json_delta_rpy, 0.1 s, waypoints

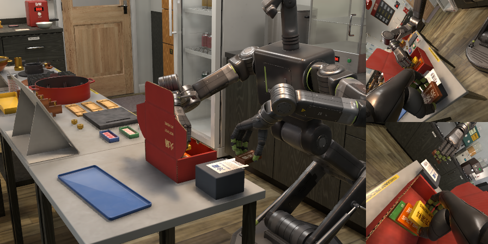R 562 9 844, 22 0 -98, 0 100 0, 46, tips 15 13 125, 21 74 126, 5 74 125, -12 70 121, -28 80 109. L 473 290 891, 22 0 -97, -1 100 0, 40, tips 15 -17 125, 21 -72 126, 4 -72 125, -12 -67 122, -28 -69 109. Base. Camera 1339 1355 1443, -48 -82 -31, -86 51 -1

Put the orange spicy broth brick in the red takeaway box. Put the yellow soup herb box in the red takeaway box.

{"right": {"position": {"x": -0.6, "y": -1.8, "z": -21.2}, "rotation": {"roll": 0.2, "pitch": -0.1, "yaw": 0.2}, "grip": 0.33, "thumb": {"thumb_x": 1.2, "thumb_y": 18.9, "thumb_z": -2.2}, "index": {"index_x": 0.0, "index_y": -11.4, "index_z": -2.2}, "middle": {"middle_x": -0.8, "middle_y": -5.2, "middle_z": -1.0}, "ring": {"ring_x": 0.5, "ring_y": -1.6, "ring_z": 0.2}, "little": {"little_x": 1.0, "little_y": -1.0, "little_z": 0.0}}, "left": {"position": {"x": -0.1, "y": 0.2, "z": 0.3}, "rotation": {"roll": 0.2, "pitch": 0.0, "yaw": 0.0}, "grip": 0.26, "thumb": {"thumb_x": 0.6, "thumb_y": -14.0, "thumb_z": -2.0}, "index": {"index_x": 0.2, "index_y": 7.9, "index_z": -1.3}, "middle": {"middle_x": 0.8, "middle_y": 5.2, "middle_z": -1.6}, "ring": {"ring_x": 0.1, "ring_y": 0.4, "ring_z": -0.2}, "little": {"little_x": 0.1, "little_y": 0.1, "little_z": 0.0}}, "base": {"forward": -0.2, "left": 0.1, "turn_left": 0.0}}
